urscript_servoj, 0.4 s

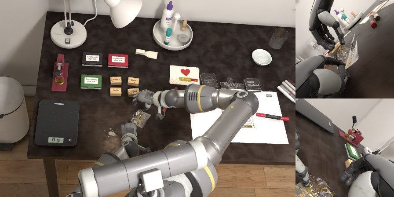R joints 35 92 -47 109 47 -8 35, 561 -420 808, 20 5 -98, 94 26 21, 26, tips 12 20 104, 17 59 105, 4 59 105, -11 59 102, -23 60 92. L joints 67 -12 -89 75 -4 -49 58, 516 -329 749, 25 -25 -94, -63 69 -35, 0, tips 27 -65 80, 25 -93 102, 5 -33 54, -8 -32 50, -18 -32 46. Torso joints 169. Camera -20 426 2360, 31 -48 -82, -72 -68 12
servoj([0.6108, 1.6075, -0.8128, 1.8970, 0.8232, -0.1427, 0.6128]) # right
rq_move(173) # right
set_thumb([0.012, 0.020, 0.104]) # right
set_index([0.017, 0.059, 0.105]) # right
set_middle([0.004, 0.059, 0.105]) # right
set_ring([-0.011, 0.059, 0.102]) # right
set_little([-0.023, 0.060, 0.092]) # right
servoj([1.1668, -0.2114, -1.5550, 1.3160, -0.0678, -0.8622, 1.0167]) # left
rq_move(255) # left
set_thumb([0.027, -0.065, 0.080]) # left
set_index([0.025, -0.093, 0.102]) # left
set_middle([0.005, -0.033, 0.054]) # left
set_ring([-0.008, -0.032, 0.050]) # left
set_little([-0.018, -0.032, 0.046]) # left
set_torso([0.169])

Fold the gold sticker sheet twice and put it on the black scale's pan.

servoj([0.7058, 1.6092, -0.9036, 1.9002, 0.8424, -0.1458, 0.5936]) # right
rq_move(174) # right
set_thumb([0.012, 0.020, 0.105]) # right
set_index([0.017, 0.058, 0.105]) # right
set_middle([0.004, 0.058, 0.105]) # right
set_little([-0.023, 0.061, 0.092]) # right
servoj([1.1725, -0.2133, -1.5589, 1.3127, -0.0589, -0.8669, 1.0155]) # left
set_thumb([0.027, -0.066, 0.079]) # left
set_index([0.024, -0.089, 0.103]) # left
set_middle([0.004, -0.033, 0.054]) # left
set_ring([-0.008, -0.032, 0.049]) # left
set_little([-0.019, -0.031, 0.046]) # left
set_torso([0.168])
